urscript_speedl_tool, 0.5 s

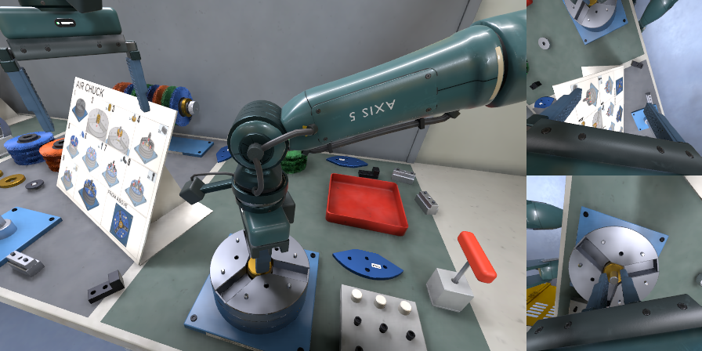R -5 320 240, -1 100 0, -25 0 97, 22. L -233 118 332, 0 100 0, -79 0 -61, 110. Base. Head 0 34. Camera 406, 0 57 82, 100 0 0

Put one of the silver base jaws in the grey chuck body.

speedl(in_tool([-0.032, 0.006, -0.055, 0.00, 0.00, 0.12]), a=5) # right
rq_move(203) # right
speedl(in_tool([0.000, 0.000, 0.000, 0.00, 0.00, 0.00]), a=5) # left
rq_move(0) # left
set_base([0.000, 0.000, 0.000])
set_head([0.00, 0.00])
